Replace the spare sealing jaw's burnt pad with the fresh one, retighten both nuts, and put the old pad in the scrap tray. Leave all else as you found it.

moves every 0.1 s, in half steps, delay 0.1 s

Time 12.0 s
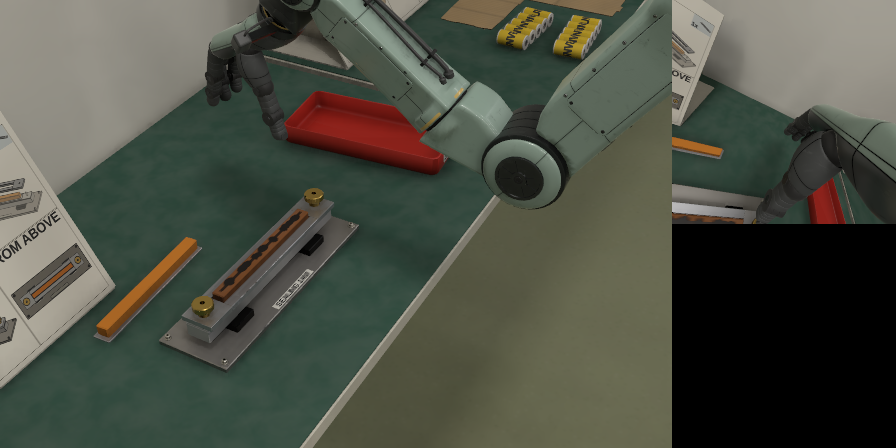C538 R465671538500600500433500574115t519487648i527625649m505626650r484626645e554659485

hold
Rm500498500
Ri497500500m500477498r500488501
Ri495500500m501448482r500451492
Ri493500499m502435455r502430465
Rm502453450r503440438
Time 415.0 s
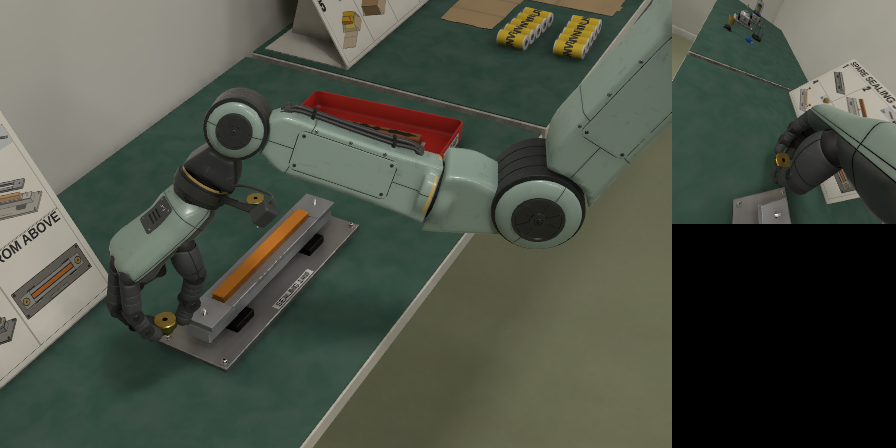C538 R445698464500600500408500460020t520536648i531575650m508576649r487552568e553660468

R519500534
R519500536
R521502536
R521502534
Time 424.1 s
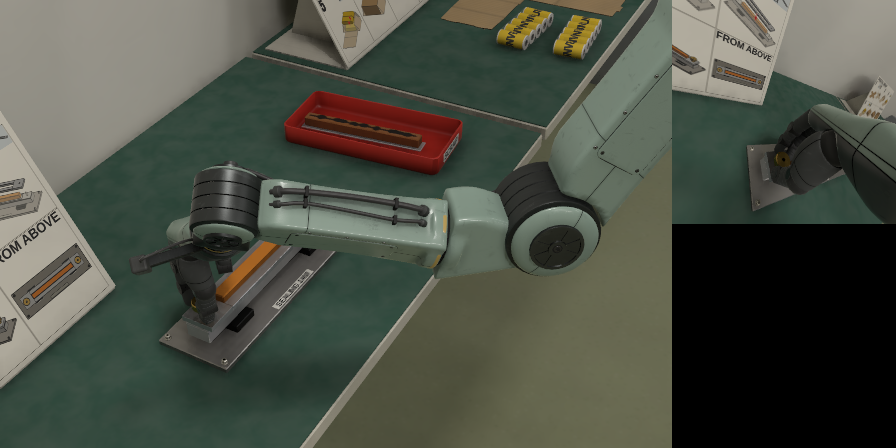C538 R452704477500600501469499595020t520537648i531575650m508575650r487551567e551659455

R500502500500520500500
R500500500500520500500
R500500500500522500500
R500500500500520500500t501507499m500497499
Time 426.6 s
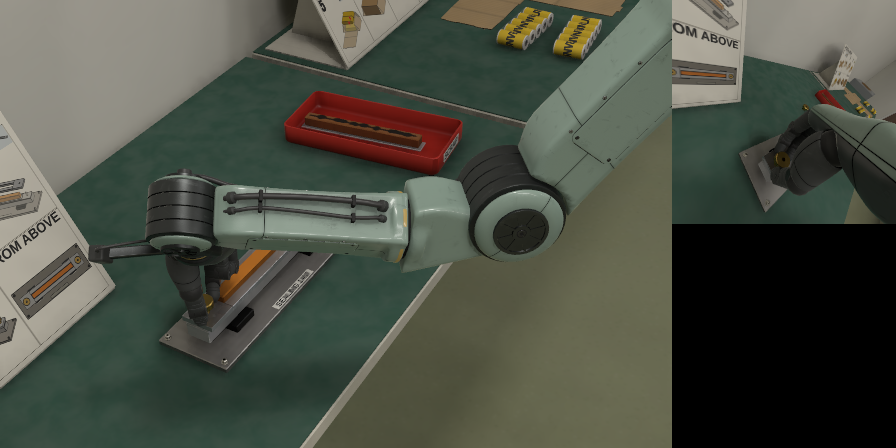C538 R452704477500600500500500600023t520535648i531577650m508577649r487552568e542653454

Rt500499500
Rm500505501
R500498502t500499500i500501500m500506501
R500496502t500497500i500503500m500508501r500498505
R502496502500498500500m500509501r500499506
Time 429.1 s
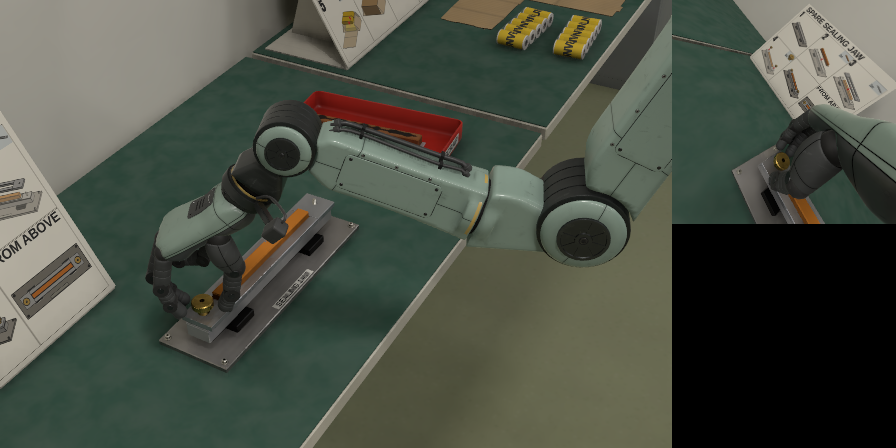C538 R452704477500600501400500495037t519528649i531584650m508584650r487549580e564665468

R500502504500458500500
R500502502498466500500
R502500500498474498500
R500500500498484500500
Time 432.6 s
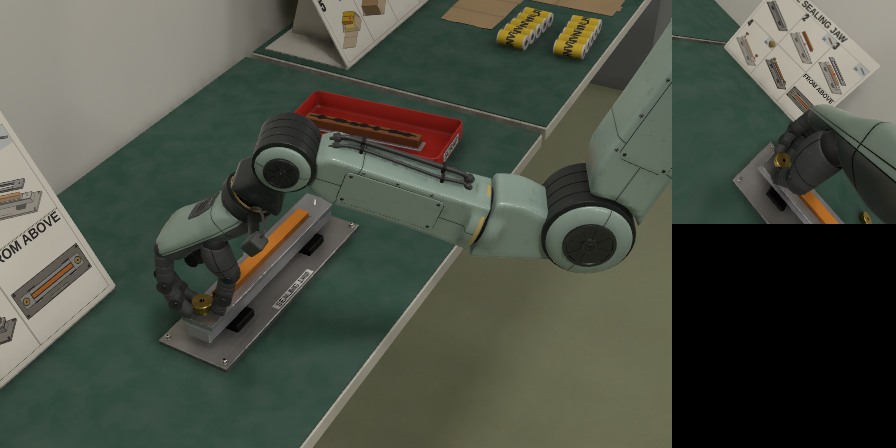C538 R452705477500600500406500533020t519536648i531574650m508575650r487551567e566666463

R500498498500530500500
R500498498500532500500
R500500500500532500500
R500500500502530500500
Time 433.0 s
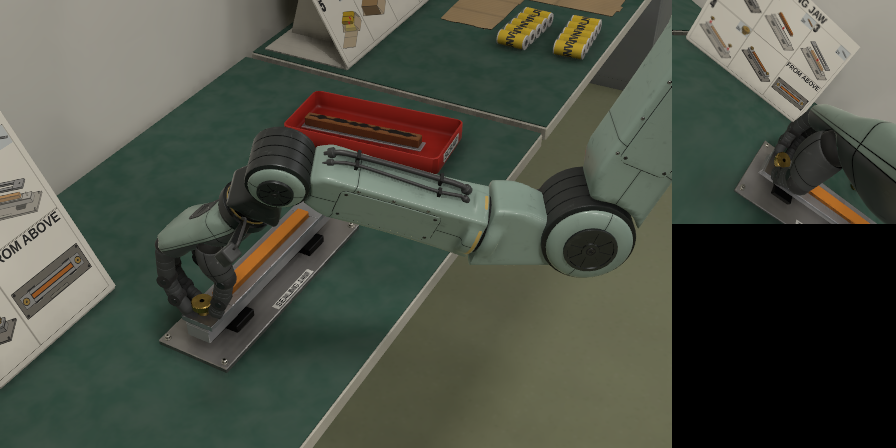C538 R452705477500600499416500555020t519536648i531574650m508575650r487551567e564666461

R500500500502530500500
R500500500500532498500
R500500500500532498500
R500500498500530500500
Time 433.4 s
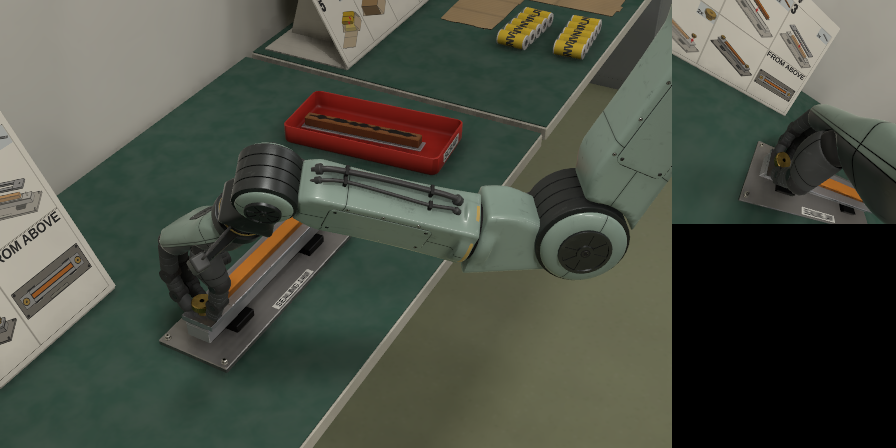C538 R452705477500600500432500573020t519536648i531574650m508575650r487551567e560664459

R500500498500530500500
R500500498500532500500
R500500498500532498500
R500500498500530498500
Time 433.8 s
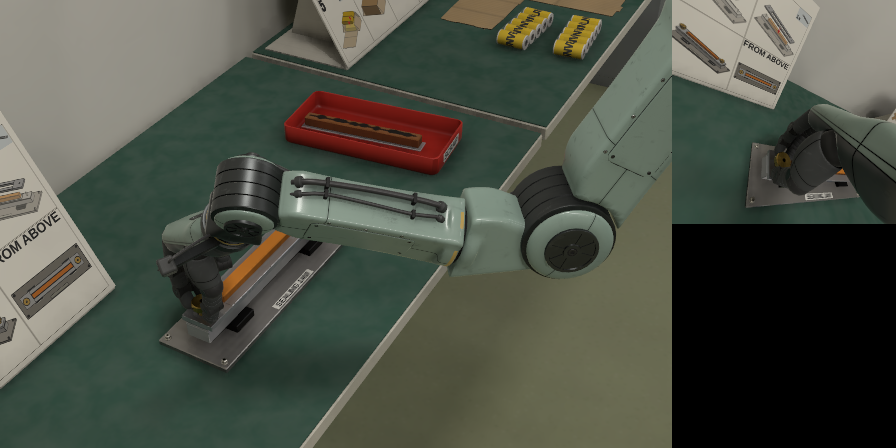C538 R452705477499600500451500587019t519536648i531574650m508575650r487551567e555661457

R500500500500530500500
R500500500500530500500
R500500500500530498500
R500500500500530498500
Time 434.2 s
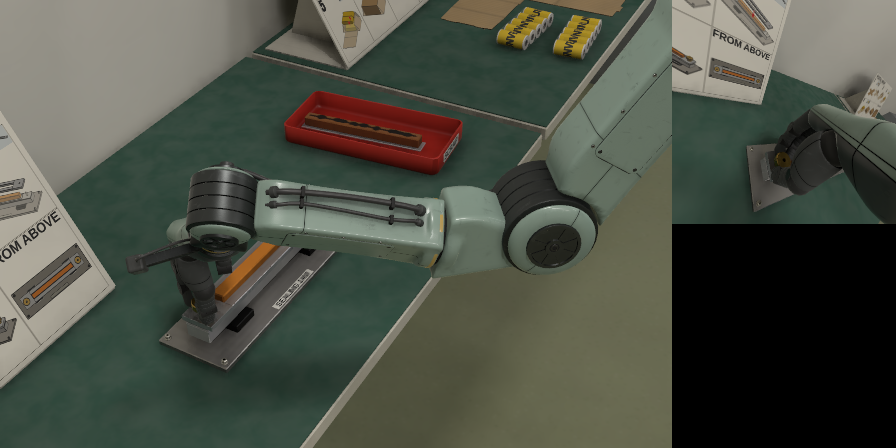C538 R452705477500600500473500596019t519536648i531574650m508575650r487551567e549658455

R500500500500528500500
R500500500500524500500
R500500498500520500500
R500500498500516500500
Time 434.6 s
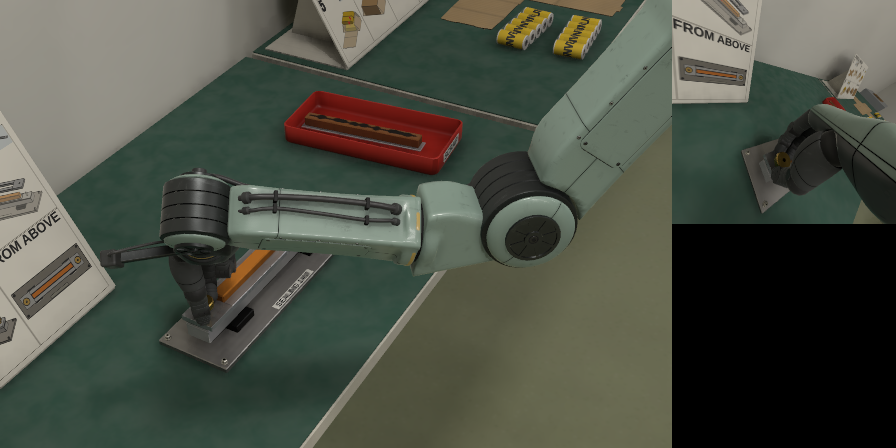C538 R452705477500600500493500600020t519536648i531574650m508575650r487551567e544654454

R500500500500512498500
hold
hold
hold
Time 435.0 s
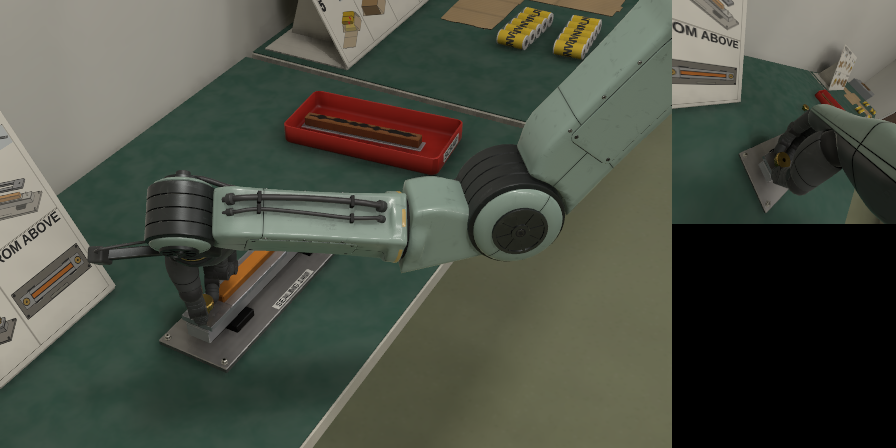C538 R452705477500600500500500600020t519536648i531574650m508575650r487551567e542652454

Rt501507499i500497500m500496499
Rt500502500i500499500m500499500
R500498498t500499500i500501500m500501500
hold
Rt500499499i500501499m500501499
Rt500499500
Rt500497500i500503500m500503500
Ri499503500m500503500
Rt500499500m500503500
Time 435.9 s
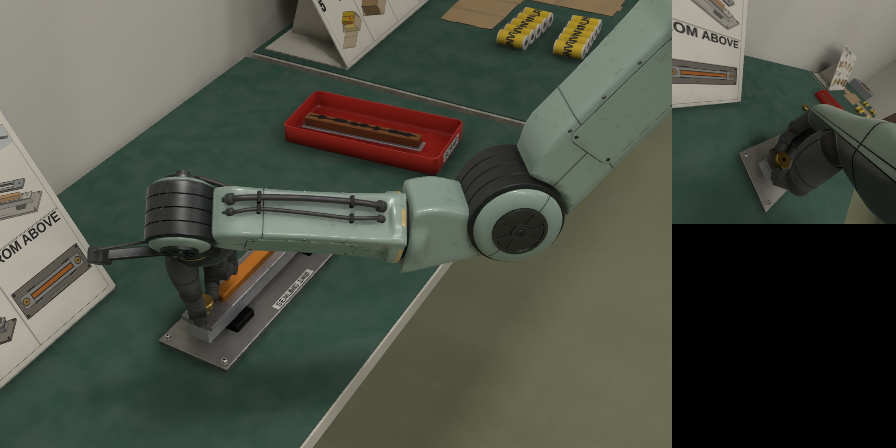C538 R452704477500600500500500600026t519533648i531578650m508578650r487551567e542652454

Ri500501500m500503500
Rt500499500i500502500m500505500r500500501
R502498502t500497500i500503500m500507500r500498506
R502496502500498500500i500503500m500508501r500497508
R502496502500492500500r500497508
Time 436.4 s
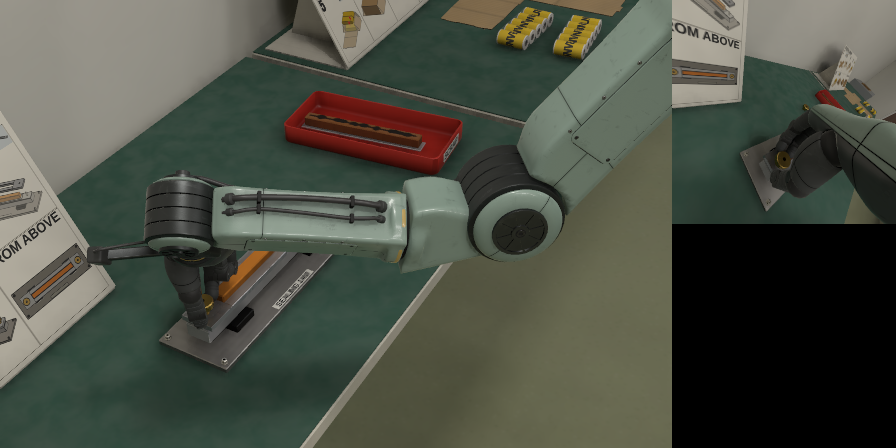C538 R452704476500600500499500600033t519530648i531582650m508582648r487549572e542653454

R502498502500484500500t501499500i500502500m500506502r500500506
R502502502500474500500r500501504
R500502502500466500500t500499501r500501503
R500502500500458500500m500504502
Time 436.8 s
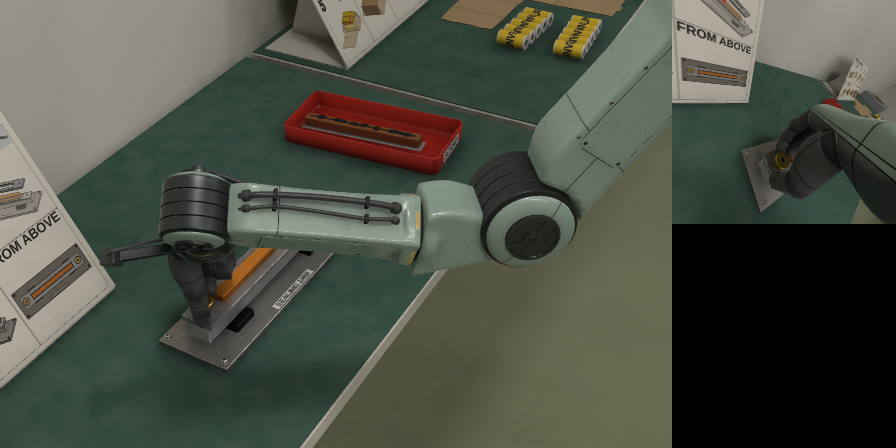C538 R452704477500600500481500598036t519529648i531584650m508585649r487549579e547656455

R500504502500450502500t500499500i500501500
R500502502498448502500m500502501
R500500500498448500500m500497499
R502500500500448500500
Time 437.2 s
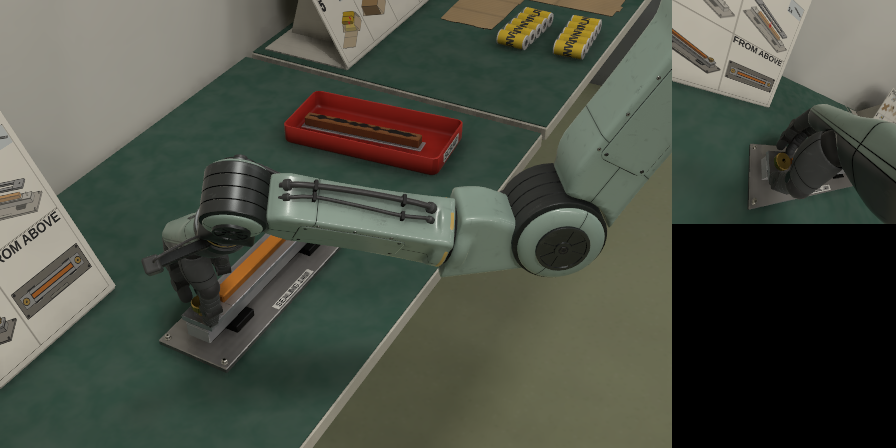C538 R452704477501600500445500584039t519528648i531584650m508588651r487549580e556662458

R502500500500448502500t500499500
R502500500500450502500
R502500500500450502500
R500500502498448502500
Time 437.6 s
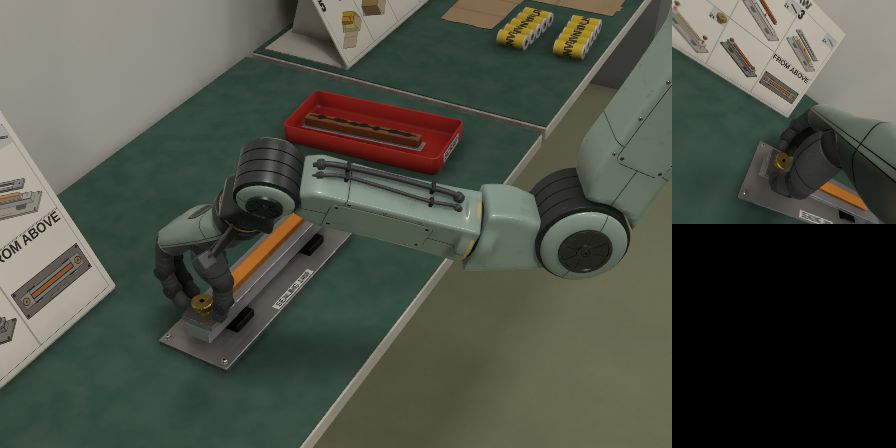C538 R452704477500600501417500556038t519528648i531585650m508585650r487549580e564665461

R500500502498448500500i500501500
R500500500500450500500t500504499i500499500m500498499r500500499
R500502500500450500500t500501500m500499500r500499500
R502502502498448500500t500503500i500499500m500498500r500500499
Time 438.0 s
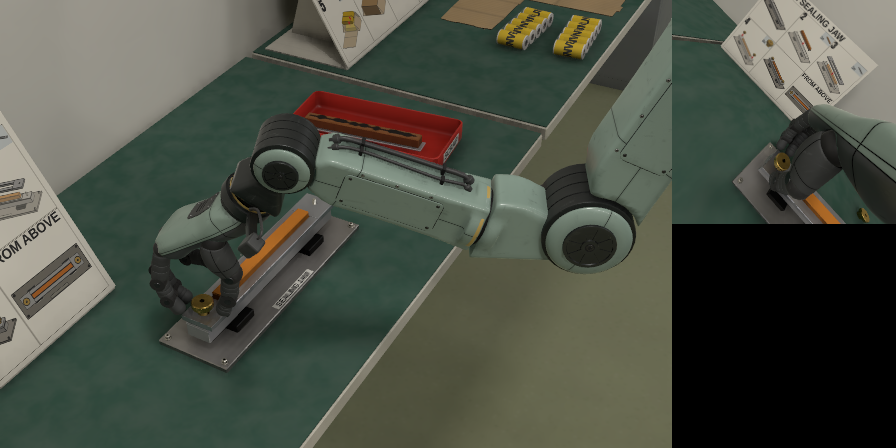C538 R452704477500600501402500519035t519530648i531584650m508584649r487549579e566666465

R502500502498448500500t500498501i500501501m500501501r500500501
R500500502498450502500t501500500i500500501m500499500
R498500502498452500500t500499500i500499500
R500502500500458500500
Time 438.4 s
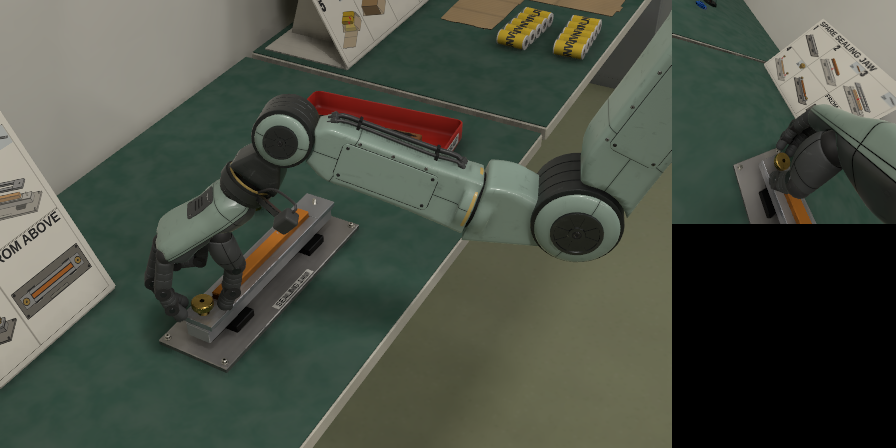C538 R452704477500600500402500480036t520529648i531584650m508583650r487548580e563665469

R500500500500466500500
R502500500498474500500
R500500502498482500500
hold
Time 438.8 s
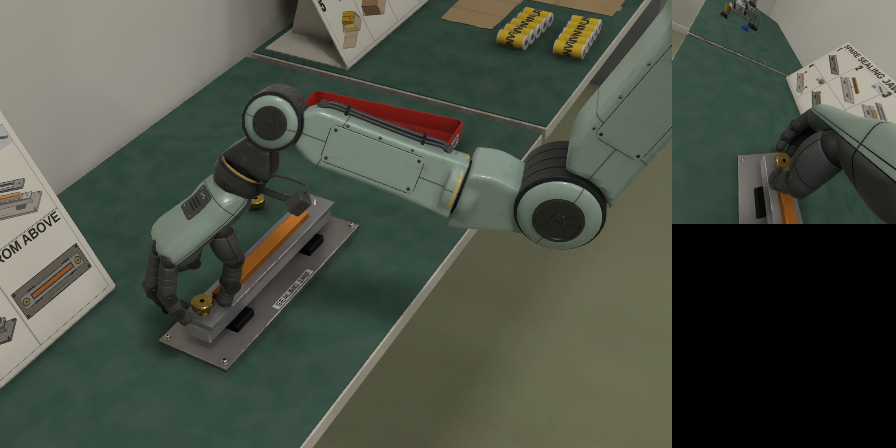C538 R452705477499600500408499460035t520529648i531583650m508583650r487549580e560663472

R500500500
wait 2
Rt500501500i500499500m500499500
Rt500503500i500498500m500498500r500500499
Rt500499500i501500500m500499500r500500499
Rt500502500i500497500m500497500r500499500
Rt500505500i500494500m500494500r500500501
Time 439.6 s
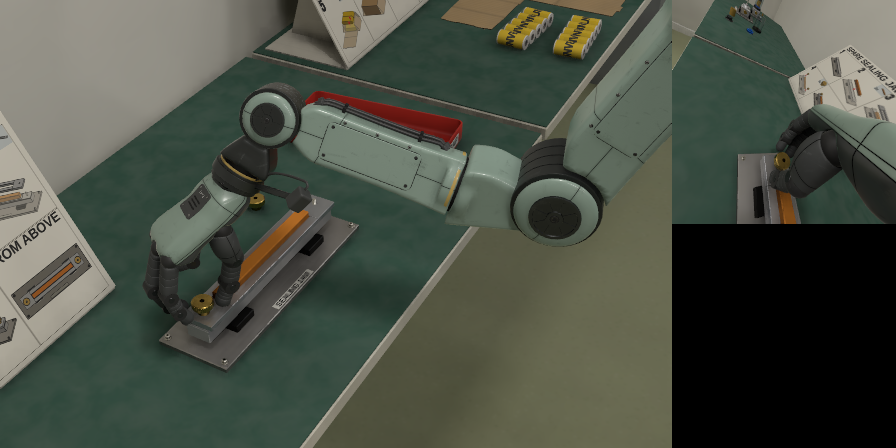C538 R452705477500600500408500460033t520530648i531582650m508582650r487549579e560663472

Rt500509500i500491500m500495500
Rt500509500i500495500m500495500
Rt500498500i500495500m500495500
Rt500502499i499499499m500498499r500500499
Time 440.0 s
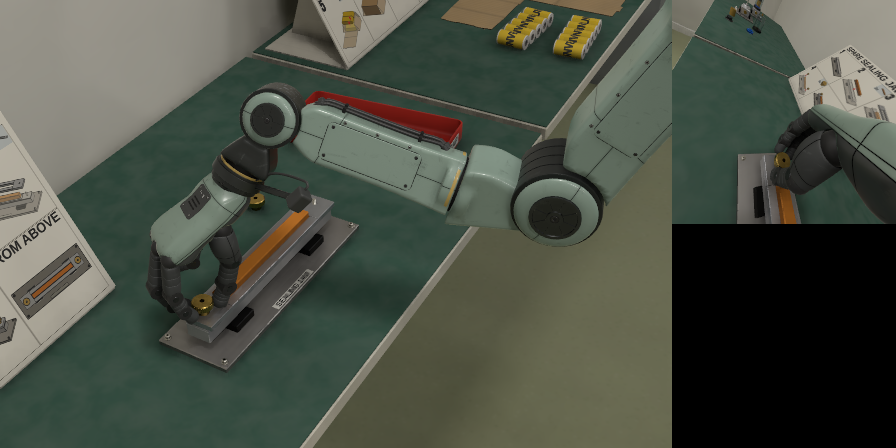C538 R452704477500600500408500460022t520535649i531575650m508576650r487548580e560663472

Rt500506498i499496499m500497498r500500497
Rt501511497i499496498m500497498r500500496
Rt501508498i500497499m500498499
Rt501508498m500497499r500500496
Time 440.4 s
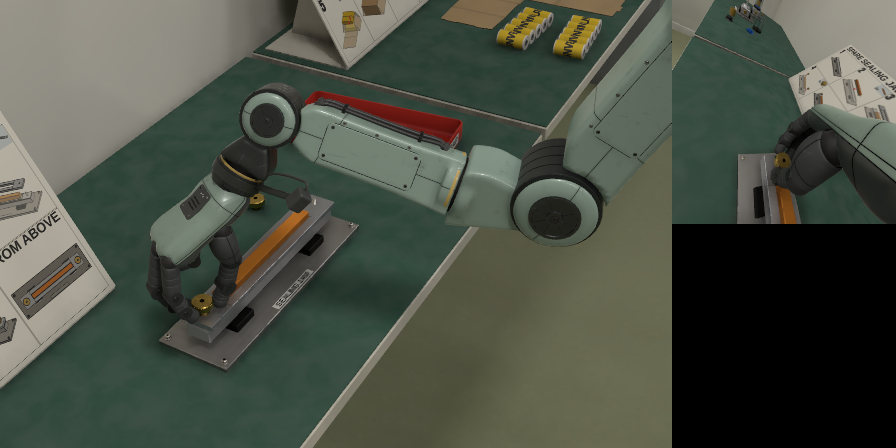C538 R452705477500600500408500460021t520535648i531575650m508576650r487549577e560663472

R500500500500504500500i499496499m500496499
R500500500500510500500r500500497
R500500500500514500500r500501497
R500500500500518500500t500508498r500501497
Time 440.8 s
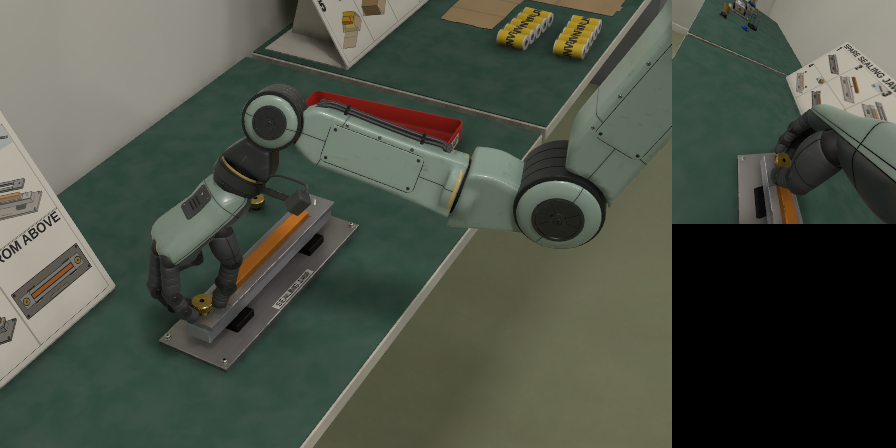C538 R452705477500600500406500466021t520535648i531574650m508576650r487549573e561663471

R500500500500522500500r500501497
R500500500500526500500t501509498r500501497
R500500500502528500500r500501497
R498500500502530500500m500495498r500501498
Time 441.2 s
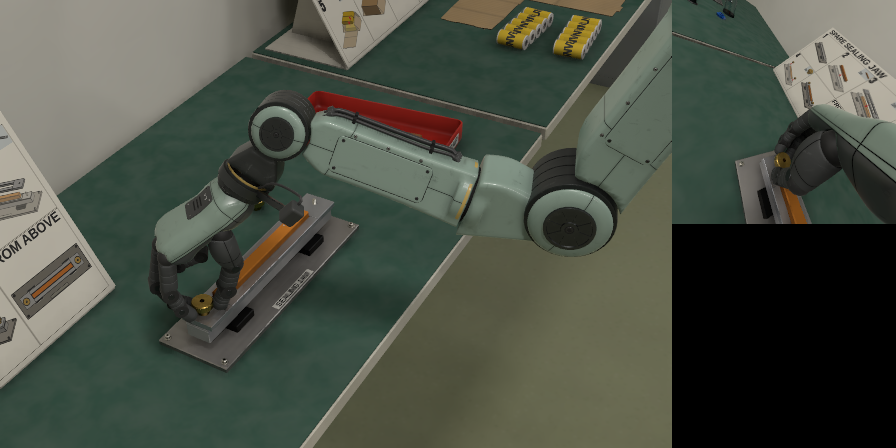C538 R452705477500600500401500484021t519535648i531574650m508576650r487550569e564665469

R500500500500532500500r500501499
R500500500500532500500t502510498i499496499
R500500500500532500500i499495499m499495498
R500498498500530500500t502511498
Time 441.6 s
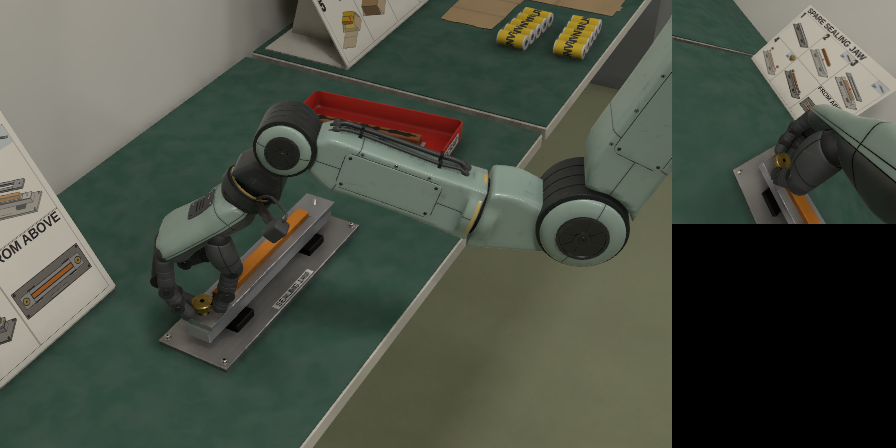C538 R452705477500600500400500509020t519536648i531574650m508575650r487551568e566666466

R500498498500530500500
R500500500502532500500
R500500500502532500500
R500500500500528500500
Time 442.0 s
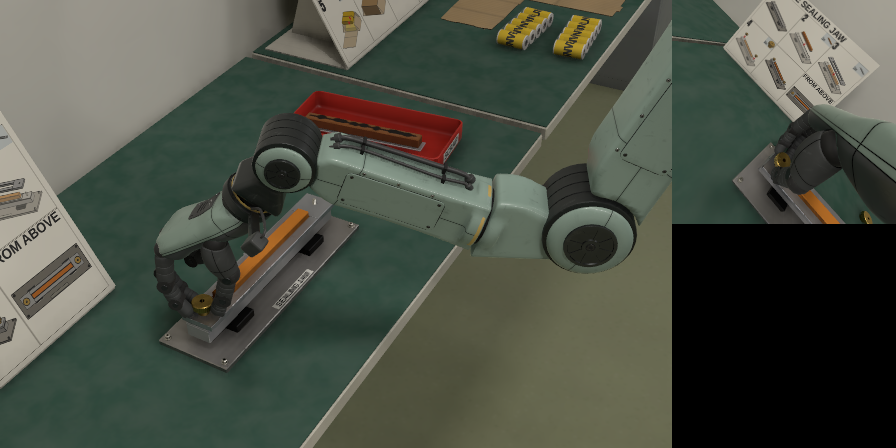C538 R452705477500600500406500533020t519536649i531574650m508575650r487551568e566666463

R500500500500520500500
R500500500500512498500
R500500500500510498500
R500500500502510500500
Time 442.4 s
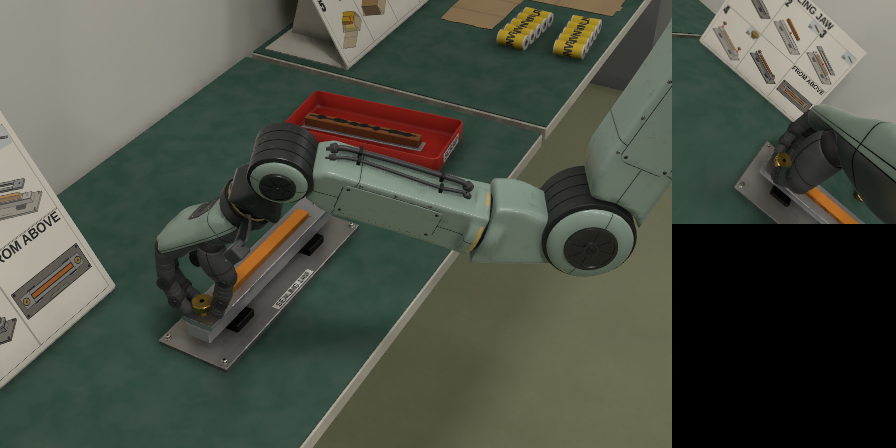C538 R452705477500600500410500544020t519536649i531574650m508575650r487551568e565666462

R500498500502510500500
R500500500500514500500
R500500500500522500500
R500500500500528500500
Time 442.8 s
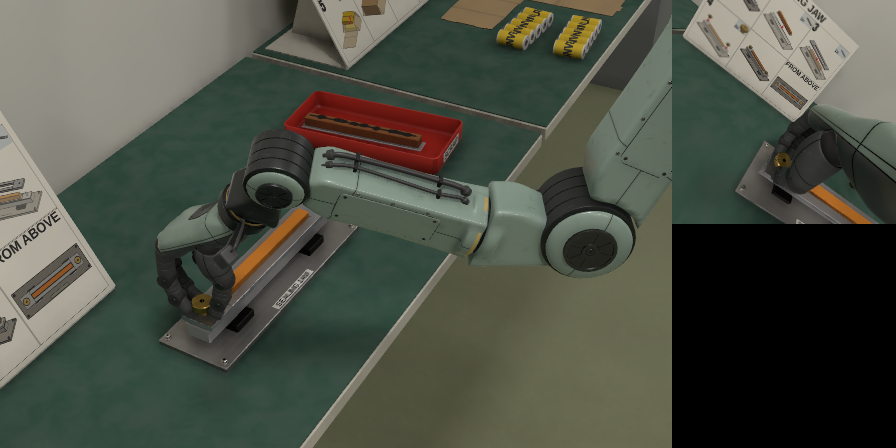C538 R452705477500600500416500555020t519536649i531574650m508575650r487551568e564666461

R500500500500530500500
R500500500500528500500
R500500500500520500500
R500500500500514498500
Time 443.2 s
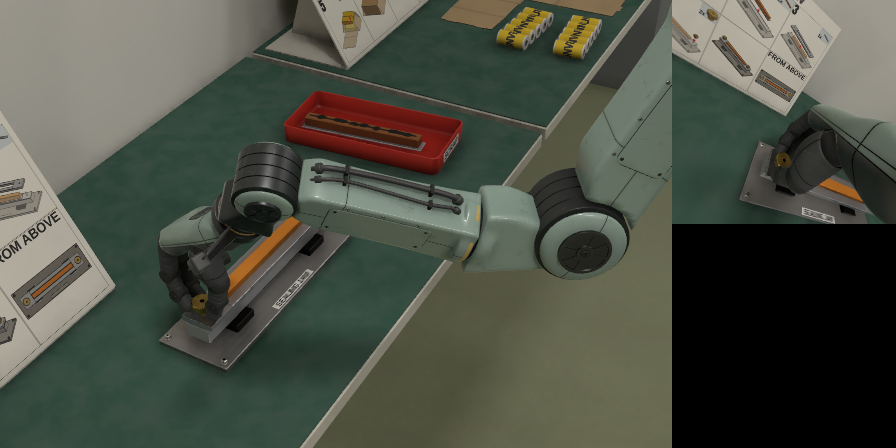C538 R452705477499600500429500570020t519536649i531574650m508575650r487551568e562664459

R500500500500510498500
R500500500500510500500
R502500500500510500500
R502502500500512500500
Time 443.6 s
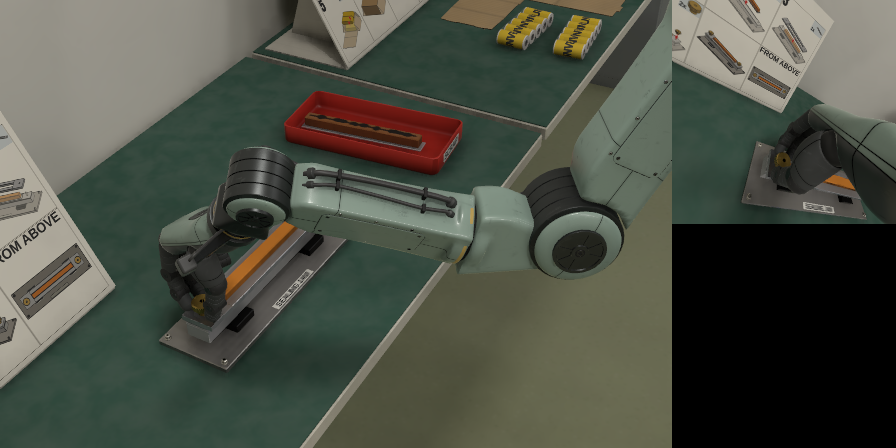C538 R452705477500600500435500576020t519536649i531575650m508575650r487551568e560664459

R500500500500522500500
R500500500500526500500
R500500500500520500500
R502500500500514498500
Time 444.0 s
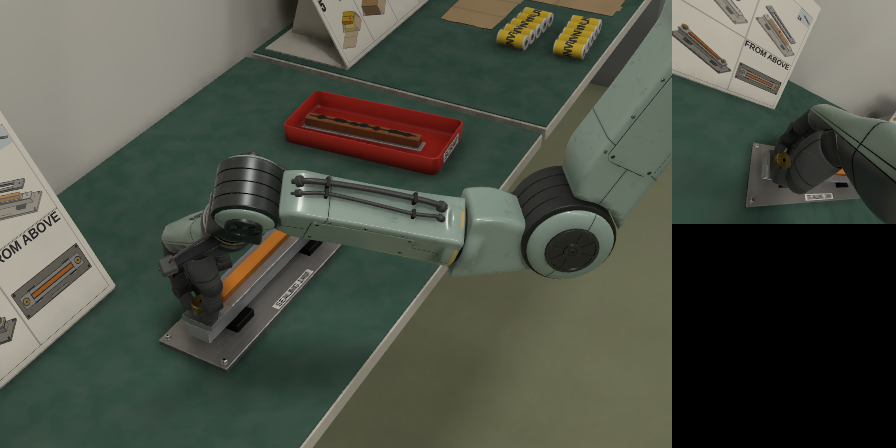C538 R452705477499600500448500585020t519536649i531575650m508575650r487551568e557662457

R502500500500510498500
R500500500500510500500
R502500500500510500500
R502500500500514500500
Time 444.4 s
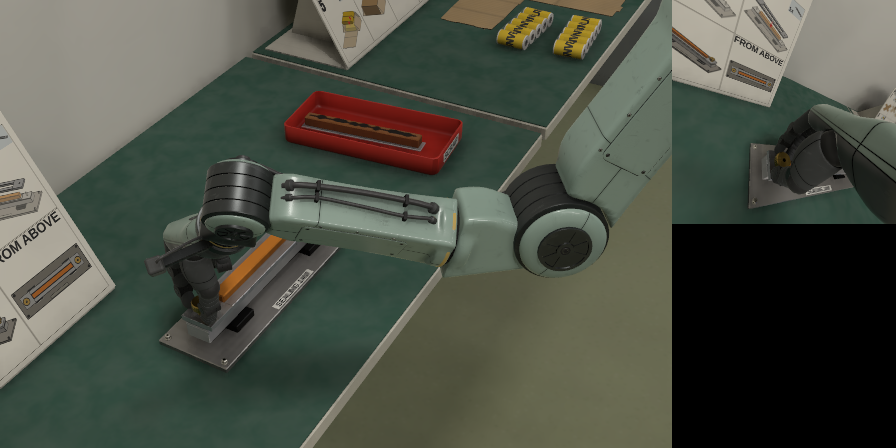C538 R452705477500600500455500589020t520536649i531575650m508575650r487551568e555661457

R500500500500522500500
R500500498500526498500
R500500498500520498500
R502500500502512500500
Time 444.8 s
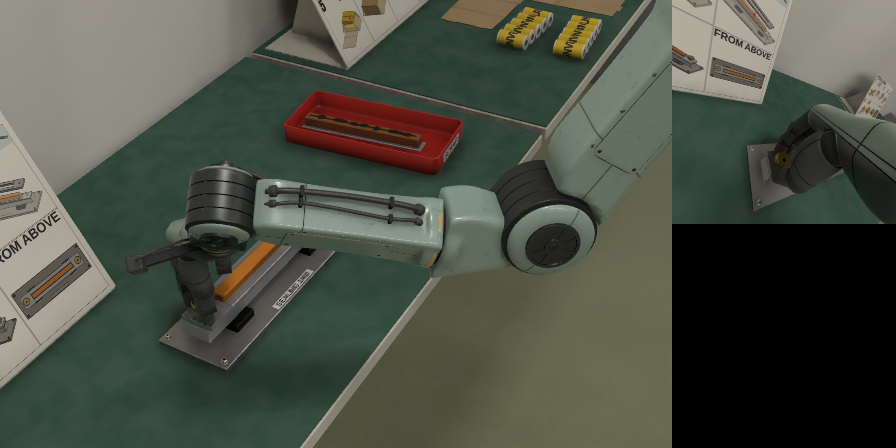C538 R452705477500600500470500595020t520537649i531575650m508576650r487551568e551658456

R502500500500510500500
R502500500500510500500
R500500500500510500500
R500500500500512500500
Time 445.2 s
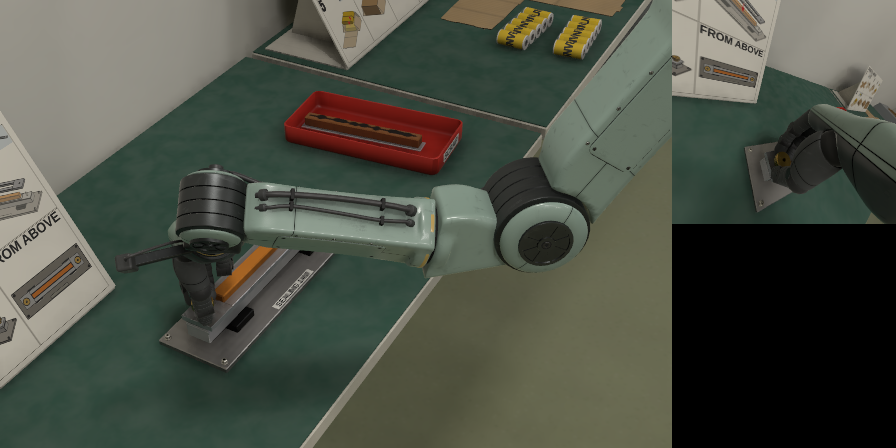C538 R452705477500600500477500597020t520537649i531575650m508575650r487551568e549657455

R502500500500520500500
R500500500500524500500
R500500500500522498500
R502500500500518498500
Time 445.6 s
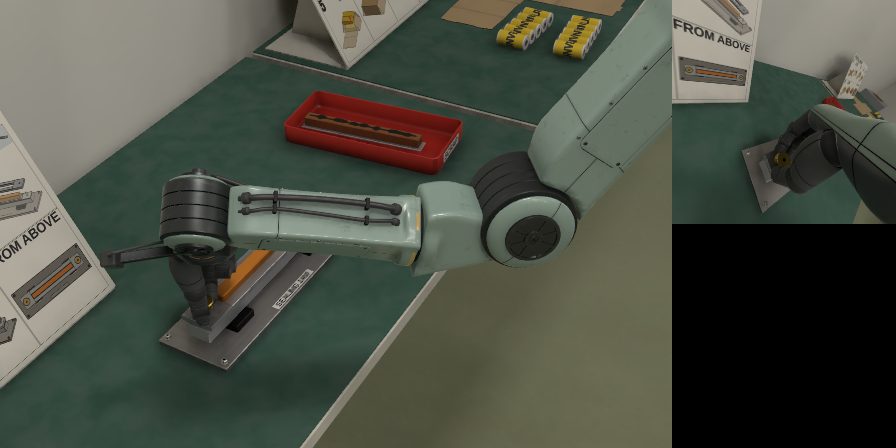C538 R452705477500600500493500600020t520537649i531575650m508575649r487551568e544654454

R500500500500514500500
R500500498500508500500
R500500498500504500500
hold
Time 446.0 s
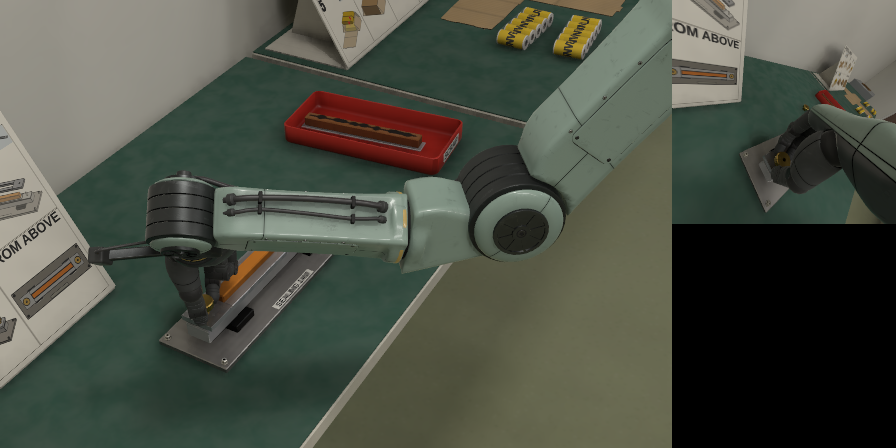C538 R452705477500600500501500600020t520537649i531575650m508575649r487551568e542652454

hold
Rt501506498i499496498m500497499
Rt500501500i500499500m500499500
R500498500t500499500i500501500m500501500
hold
Rt500499500i500501500m500501500
Rt500499500
Rt500496500i500504500m500504500
Ri499505500m500505500
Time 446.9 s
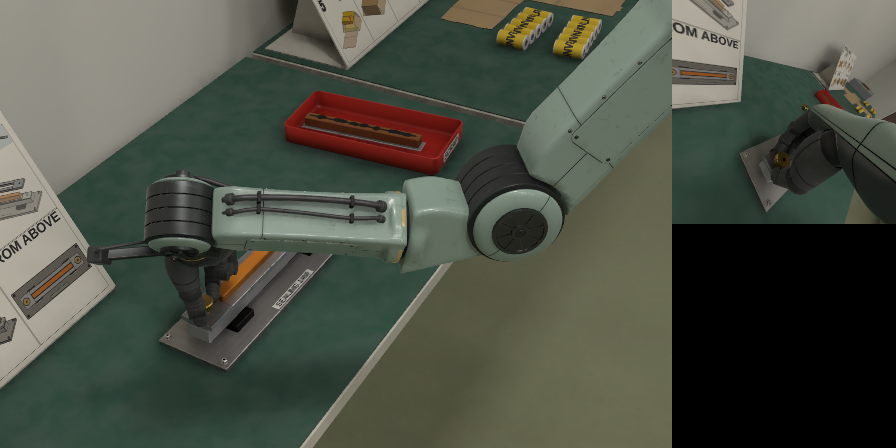C538 R452704477500600500500500600024t519535649i531577650m508578650r487551568e542652454

Ri500503500
Ri500501500m500505500
Rt500499500i500501500m500506500r500499501
R502498502t500498500i500502500m500508501r500498506
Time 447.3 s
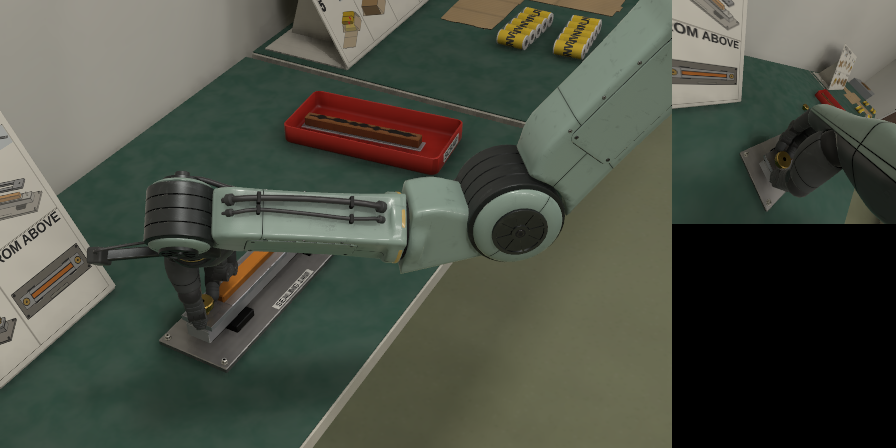C538 R451705476500600500500500600030t519531649i531581650m508580648r487551568e542652454

R502496502500498500500m501509501
R502496502500492500500m501509502r500499507
R502498504500482500500t500499500m501509502r500499506
R502502502500474500500m500506502r500499505
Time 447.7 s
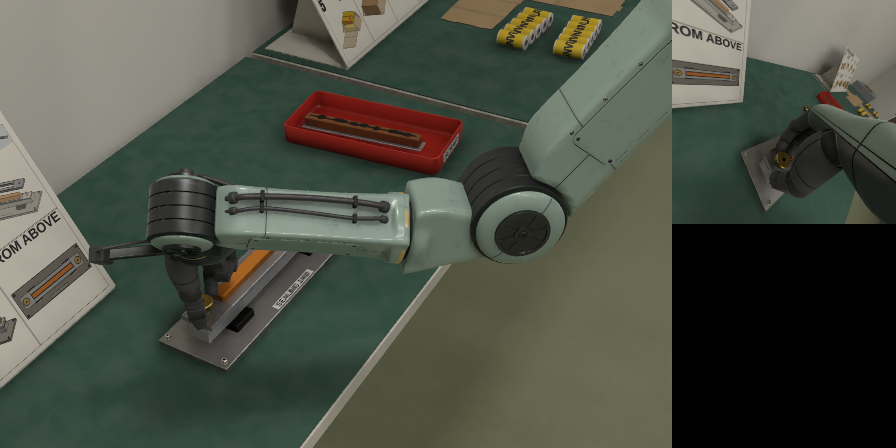C538 R452704476500600500494500600036t519530649i531583650m508585649r487549576e544654454

R502502502500466500500t500499500i500501500m500506502
R502504502500456500500r500500502
R502504504500450500500t500499500
R502502502500448500500m500500501
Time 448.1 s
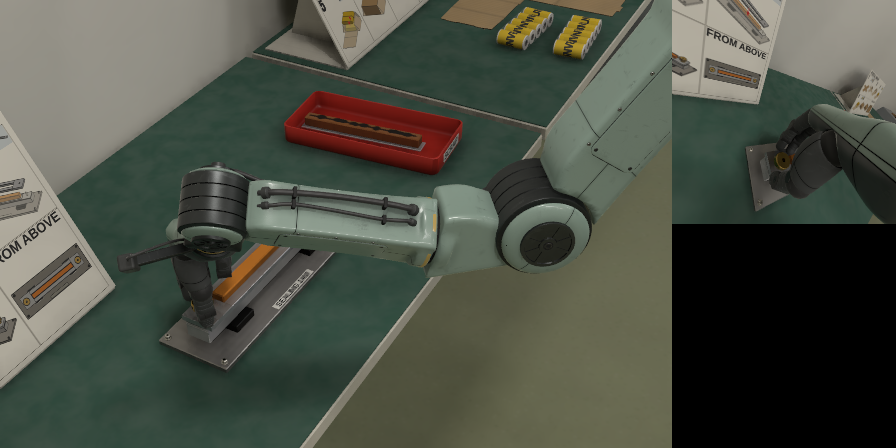C538 R452704477501600500463500593039t519529649i531584650m508590651r487548580e552660456

R500498500500448502500m500495499
R502500500500448502500m500494499
R502500500500448500500t501499500
R502500500498450500500
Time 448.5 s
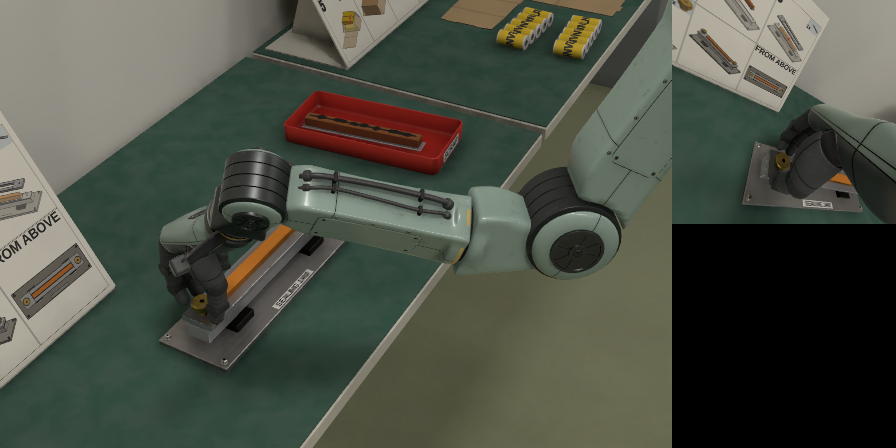C538 R452704477501600501429500571037t519528649i531584650m508585650r487548580e561664459

R500500500498450500500
R500502502500448502500
R502502502500448502500
R502502502498450500500
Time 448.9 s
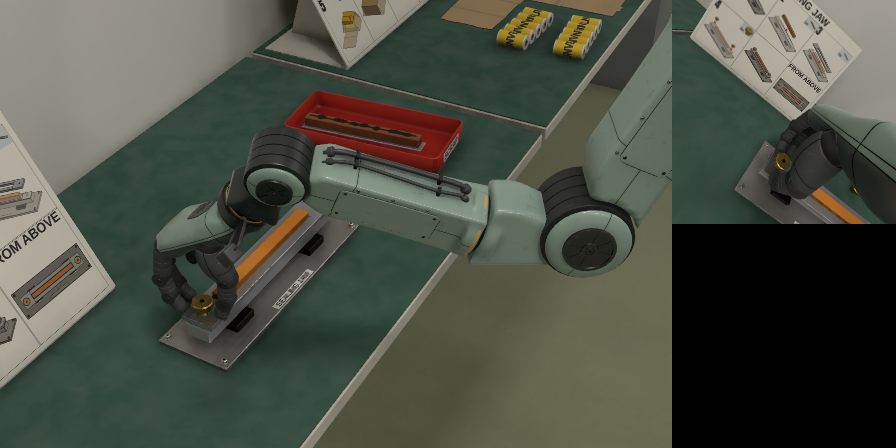C538 R452704477500600501407500538038t520528649i531584650m508585650r487548580e566666463

R500500502498450500500t500501500
R500500502498448500500
R500500502498448500500m500499500
R500500502500450502500
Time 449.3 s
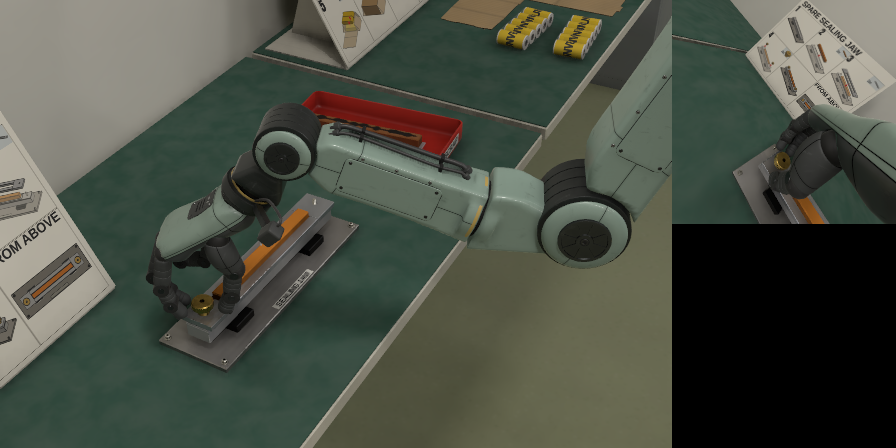C538 R452704477500600500400500499037t520528649i531584650m508584650r487548580e565666467

R500500502500452500500
R502500500498458500500i500499499
R500500500498466500500
R500502500500474500500
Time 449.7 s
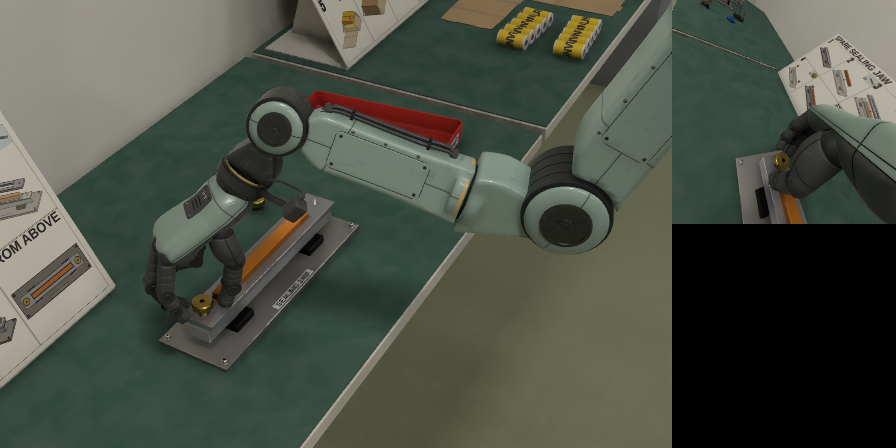C538 R452705477500600501406500467036t520528649i531583650m508584650r487548580e561664471

R500500502500484500500
R500498502498492500500
R500500500
hold
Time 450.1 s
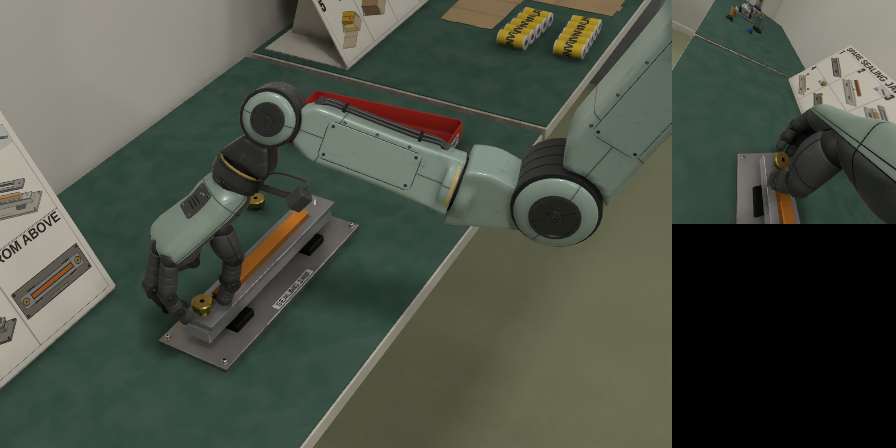C538 R452705477499600500409499459036t520528649i531583649m508584650r487548580e559663472

hold
Rt500502500i500499500m500499500
Rt500503499i500500501r500500499
Rt499500500i500501500r500501500
R500500498500500498500t500502500i500498500m500497500r500501500
Rt500505501i500494500m500493500r500500501
R500498500t500509500i500491500m500490500
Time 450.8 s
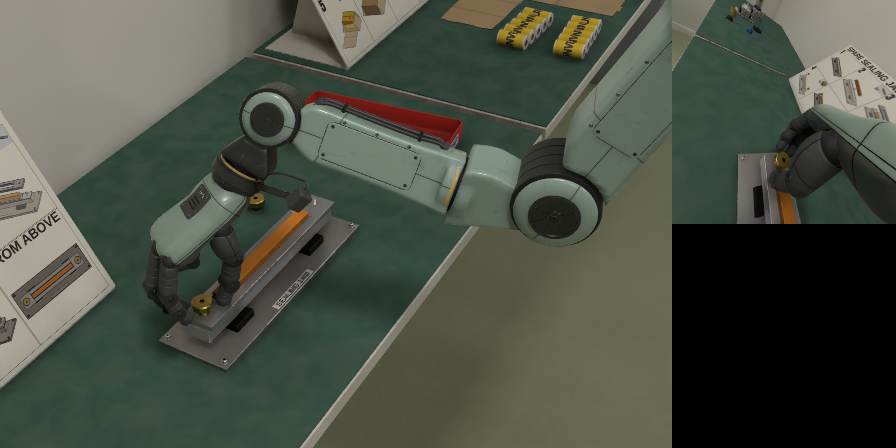C538 R452705477500600500409500459032t520530648i531582650m508581650r487549580e559662472

Rt500506500i500495500m500495500r500499500
Rt499500500i500495500
R500500500500502500500t500503499i500499500m500498499
R500500500500506500500t500507498i499497499m500495498r500500498
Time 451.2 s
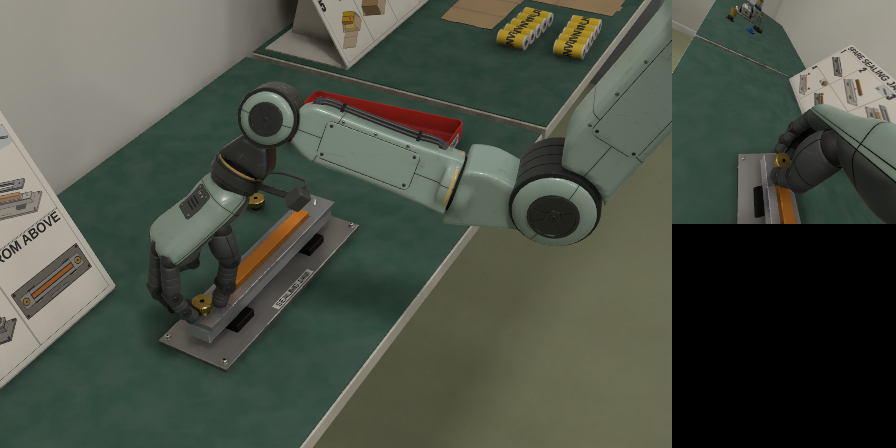C538 R452704477500600500408500460022t520534649i531575650m508576650r487548580e559662472

R500500500500508500500t501510497m500494498r500500496
R500500500502512500500t501509498m500495498
R500500500500518500500i500497499r500500496
R500500500500524500500r500500497
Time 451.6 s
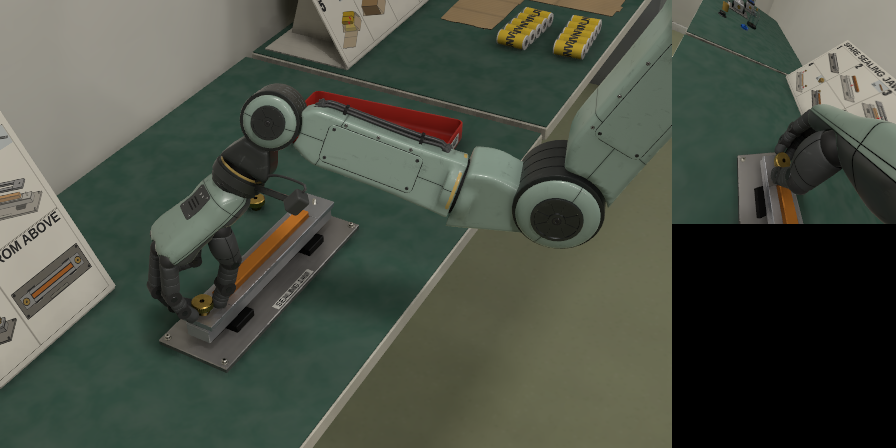C538 R452705477500600500406501467020t520536648i530575650m509575650r487548576e561663471

R500500500500526500500r500500497
R500500500500528502500r500501497
R500500500502530502500
R500500500502532500500r500501497
